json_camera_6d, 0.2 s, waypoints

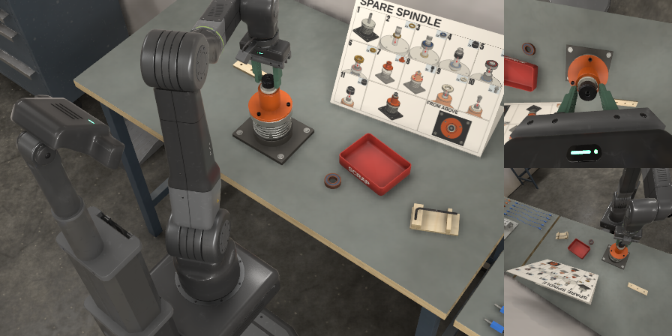R 39 -215 1630, 8 62 78, -88 -31 34, 41. Base. Camera 1349, -9 -62 -78
{"arm": {"position": [0.039, -0.215, 1.630], "rotation": [-0.458, 0.722, -0.519, -0.885, -0.315, 0.344], "gripper": 0.041}, "base": [0.000, 0.000, 0.000]}

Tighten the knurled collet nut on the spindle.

{"arm": {"position": [0.040, -0.215, 1.630], "rotation": [0.042, 0.782, -0.622, -0.996, 0.085, 0.040], "gripper": 0.041}, "base": [0.000, 0.000, 0.000]}
